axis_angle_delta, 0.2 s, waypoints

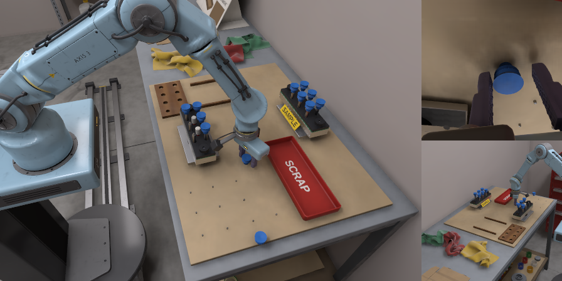R 603 -113 37, 0 0 -100, 38 -93 0, 40. Base. Camera 368 -617 683, 18 66 -73, 96 -27 -2

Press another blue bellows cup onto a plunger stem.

position: 0.0 -0.2 -0.4; rotation: -0.44 -0.79 -0.43 0.1
base: 0.0 0.0 0.0
